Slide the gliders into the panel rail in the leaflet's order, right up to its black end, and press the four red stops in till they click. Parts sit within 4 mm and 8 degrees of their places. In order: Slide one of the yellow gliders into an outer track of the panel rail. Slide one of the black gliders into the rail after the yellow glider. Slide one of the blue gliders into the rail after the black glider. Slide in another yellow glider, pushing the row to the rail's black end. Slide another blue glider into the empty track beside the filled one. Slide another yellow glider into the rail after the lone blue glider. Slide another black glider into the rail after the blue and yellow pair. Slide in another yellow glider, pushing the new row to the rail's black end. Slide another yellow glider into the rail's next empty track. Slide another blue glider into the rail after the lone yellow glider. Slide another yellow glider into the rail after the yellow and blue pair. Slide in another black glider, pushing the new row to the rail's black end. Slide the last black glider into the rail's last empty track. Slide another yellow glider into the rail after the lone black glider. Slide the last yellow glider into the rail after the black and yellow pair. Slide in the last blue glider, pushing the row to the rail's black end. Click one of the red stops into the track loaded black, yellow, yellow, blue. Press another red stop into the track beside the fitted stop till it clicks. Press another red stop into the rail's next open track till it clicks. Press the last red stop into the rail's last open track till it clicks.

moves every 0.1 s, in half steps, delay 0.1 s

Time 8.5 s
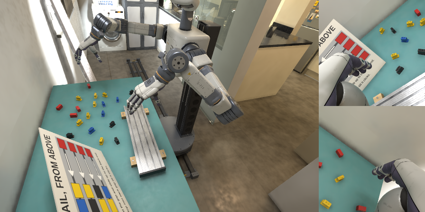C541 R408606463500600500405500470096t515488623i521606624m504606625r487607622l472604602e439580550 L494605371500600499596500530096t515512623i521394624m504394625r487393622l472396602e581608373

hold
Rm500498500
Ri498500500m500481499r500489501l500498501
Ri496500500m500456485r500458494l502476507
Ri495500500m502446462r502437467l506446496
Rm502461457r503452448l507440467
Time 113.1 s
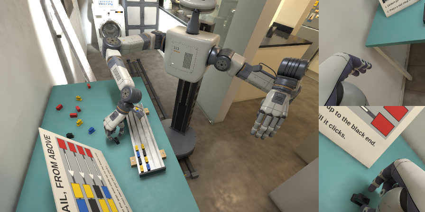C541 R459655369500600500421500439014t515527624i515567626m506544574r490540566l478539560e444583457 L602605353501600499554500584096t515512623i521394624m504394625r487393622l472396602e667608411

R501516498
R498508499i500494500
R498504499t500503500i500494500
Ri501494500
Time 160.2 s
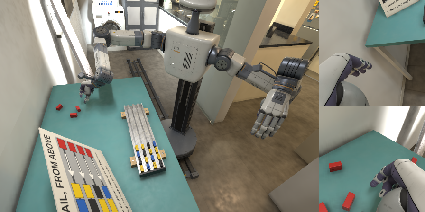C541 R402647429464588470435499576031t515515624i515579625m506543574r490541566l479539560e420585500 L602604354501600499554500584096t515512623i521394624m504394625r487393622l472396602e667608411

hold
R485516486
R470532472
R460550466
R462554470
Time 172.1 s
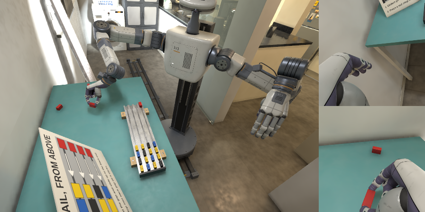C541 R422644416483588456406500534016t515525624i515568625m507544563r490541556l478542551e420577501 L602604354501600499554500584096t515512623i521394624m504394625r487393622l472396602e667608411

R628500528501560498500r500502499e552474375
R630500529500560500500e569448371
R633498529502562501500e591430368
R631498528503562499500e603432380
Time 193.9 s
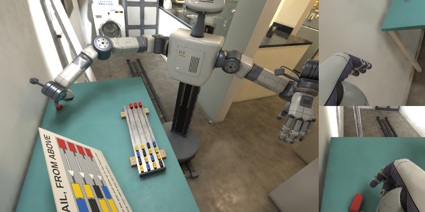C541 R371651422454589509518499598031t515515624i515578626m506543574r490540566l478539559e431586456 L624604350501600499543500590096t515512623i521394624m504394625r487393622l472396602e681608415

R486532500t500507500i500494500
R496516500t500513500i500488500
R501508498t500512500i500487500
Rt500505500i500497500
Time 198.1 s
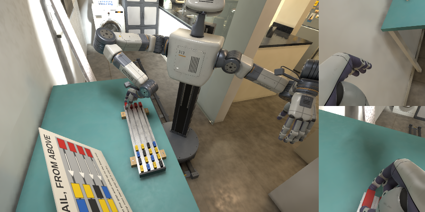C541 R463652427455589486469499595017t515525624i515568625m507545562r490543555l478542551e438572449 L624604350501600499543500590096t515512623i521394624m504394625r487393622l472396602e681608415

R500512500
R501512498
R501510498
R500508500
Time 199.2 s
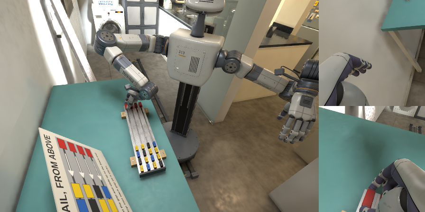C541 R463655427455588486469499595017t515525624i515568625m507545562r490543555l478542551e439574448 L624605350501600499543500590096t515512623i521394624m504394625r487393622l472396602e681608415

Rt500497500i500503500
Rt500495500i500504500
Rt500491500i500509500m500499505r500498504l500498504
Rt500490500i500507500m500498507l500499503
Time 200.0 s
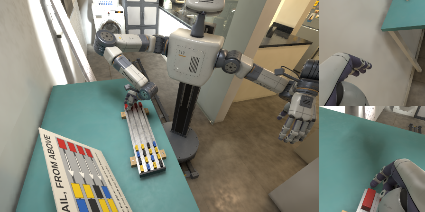C541 R463655427455588486469499595034t515512624i515578625m507543572r490541563l478540556e439574448 L624604350501600499543500590096t515512623i521394624m504394625r487393622l472396602e681608415

R500496500t499500500r500500502
R500490500t499502500r500500502l501500501
R500478500t500503500l501500501
R502466501t500503500r500499501
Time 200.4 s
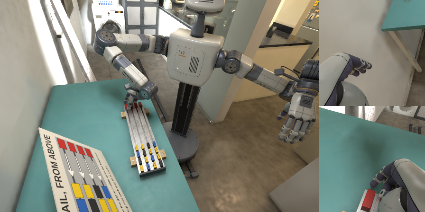C541 R463654427455589486469499595033t515512624i515578625m507543574r490541565l479540558e438574448 L624604350501600499543500590096t515512623i521394624m504394625r487393622l472396602e681608415

R507446504501500494500l500499501e498456518
R513426510505500484500e500432531
R525408520510500469500e489428552
R536400529514500455500e484432568
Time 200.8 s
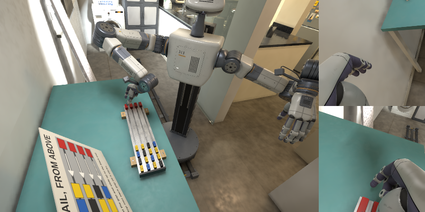C541 R465643428461592488469499595031t515515624i515578625m507543574r490540566l478539560e438566452 L624605350501600499543500590096t515512623i521394624m504394625r487393622l472396602e681608415

R540404534516500448500e484442570
R539412532516500451500e487458563
R531434522513500464500e490478543
R520454513510500476500e497482527
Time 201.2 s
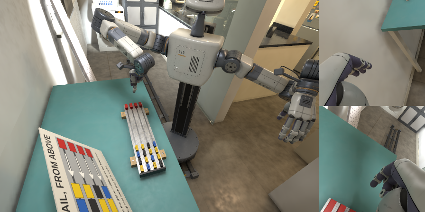C541 R474625434492600497469500595031t515515624i515578625m507543574r490540566l478539560e435554465 L624604350501600499543500590096t515512623i521394624m504394625r487393622l472396602e681608416

R510476506506500487500e501484513
hold
hold
hold
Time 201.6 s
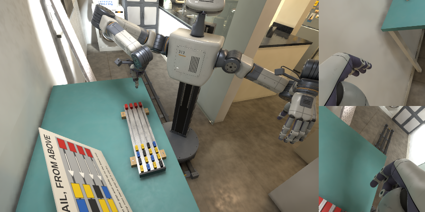C541 R476620436501600501468500595031t515515624i515578625m507543574r490540566l478539560e435551469 L624604350501600499543500590096t515512623i521394624m504394625r487393622l472396602e681608416

hold
hold
hold
hold
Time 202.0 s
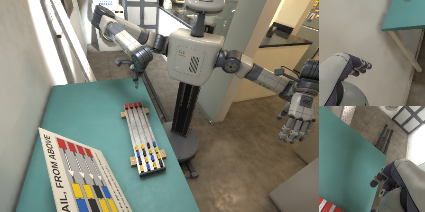C541 R476620436500600501469499595031t515515624i515578625m507543574r490540566l478539560e435551469 L624605350501600499543500590096t515512623i521394624m504394625r487393622l472396602e681608416

hold
hold
hold
hold
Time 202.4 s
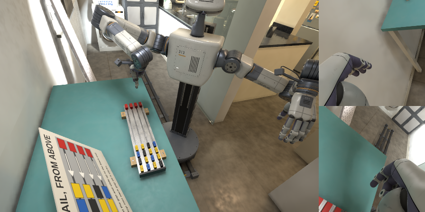C541 R476620436500600501469499595031t515515624i515578625m507543574r490540566l478539560e435551469 L624604350501600499543500590096t515512623i521394624m504394625r487393622l472396602e681608416

done
